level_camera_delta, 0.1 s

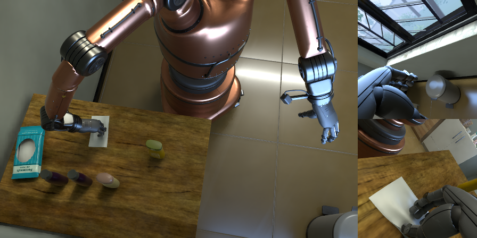R -350 1117 386, -7 100 0, 99 7 9, 18, tips 13 24 104, 17 55 105, 4 55 105, -10 51 102. L 373 838 293, 0 100 0, -58 0 81, 81, tips 13 10 103, 18 -89 104, 3 -89 105, -11 -90 102. Camera 1131, -2 93 36, 100 2 0

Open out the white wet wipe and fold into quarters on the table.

R500501500500500495502t500499500i500501500m500501500r500503500 L500500500
